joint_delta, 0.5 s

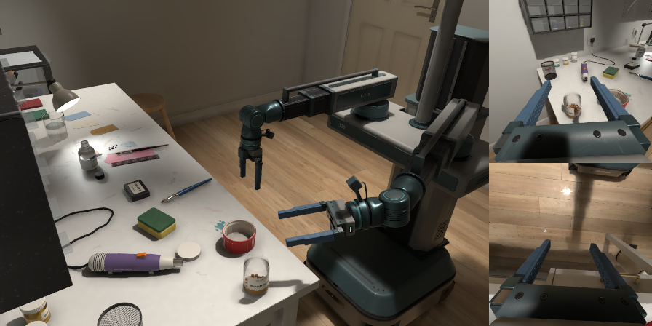R joints 2 63 88 0 -90 -2, 601 -185 725, 0 0 -100, 0 100 0, 80. L joints 20 71 110 78 -47 98, 807 263 926, 88 -44 -16, -45 -89 0, 80. Torso joints 475. Camera 1260 775 1500, -47 -71 -52, -84 54 1

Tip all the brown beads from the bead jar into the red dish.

L500500500499500500500 T441
